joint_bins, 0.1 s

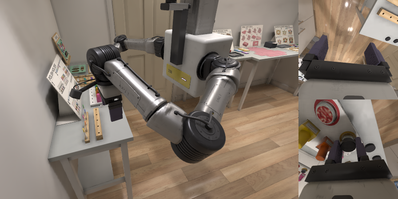R joints 81 72 -102 121 77 -74 -8, 403 -356 54, 0 0 -100, -86 51 0, 36. L joints 82 35 -61 106 90 -115 69, 495 165 286, 0 0 -100, 0 -100 0, 94. Torso joints 374. Base. Camera 590 616 601, -40 -74 -53, -88 47 0

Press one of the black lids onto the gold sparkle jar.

127 128 128 127 127 129 128 73 128 128 128 128 128 128 128 255 128 128 128 128
